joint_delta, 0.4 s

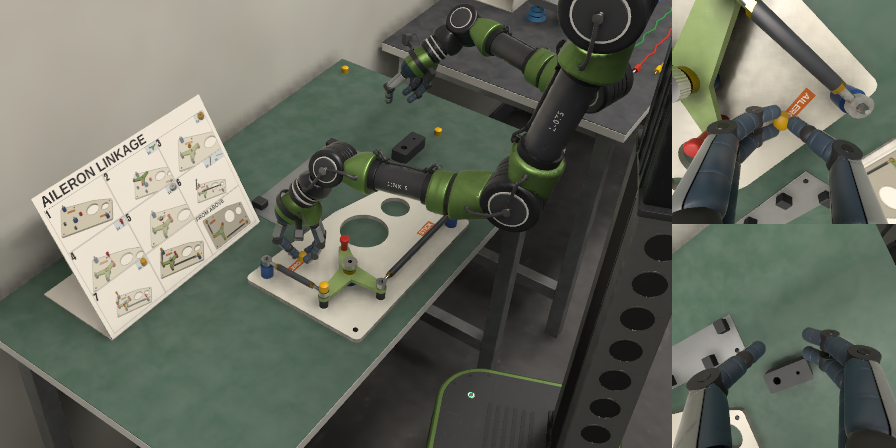R joints 35 -16 108 49 -69 82, 439 -363 116, 37 -15 -91, -66 -73 -15, 40, tips 0 -29 145, 12 28 147, -12 28 146. L joints -13 5 80 -18 -52 -149, 541 137 45, -4 -1 -100, 98 19 -4, 6, tips 0 11 144, 12 -12 146, -12 -12 146. Torso joints 845. Base. Camera 196 1390 1270, 16 -73 -66, -97 -24 2

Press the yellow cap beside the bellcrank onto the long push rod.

R500500499500500500501t500500500i500500500m500500500 L451335733300415871494t500490496i500509496m500509496 B500500500
